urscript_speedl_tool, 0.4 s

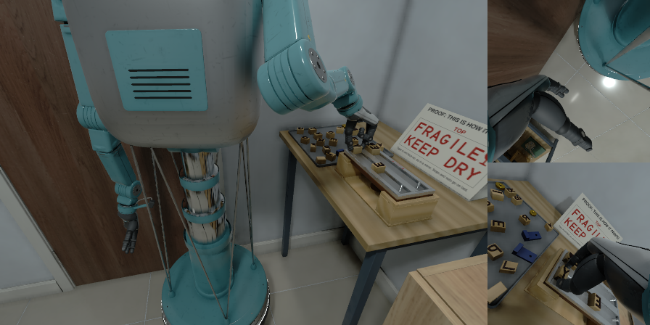R 333 365 677, 1 100 -1, 98 -1 19, 13, tips 15 26 124, 15 64 125, 7 45 63. L -435 726 611, -4 57 -82, 25 -79 -56, 96, tips 15 12 123, 21 -106 124, 4 -106 125. Base. Camera 1268, -1 52 85, 100 3 0

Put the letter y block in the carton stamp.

speedl(in_tool([0.007, -0.001, 0.000, 0.00, 0.00, 0.00]), a=5) # right
rq_move(255) # right
set_thumb([0.000, 0.000, 0.000]) # right
set_index([0.000, 0.000, 0.000]) # right
set_middle([0.000, 0.000, 0.000]) # right
speedl(in_tool([0.000, 0.000, 0.000, 0.00, 0.00, 0.00]), a=5) # left
rq_move(0) # left
set_thumb([0.000, 0.000, 0.000]) # left
set_index([0.000, 0.000, 0.000]) # left
set_middle([0.000, 0.000, 0.000]) # left
set_base([0.000, 0.000, 0.000])
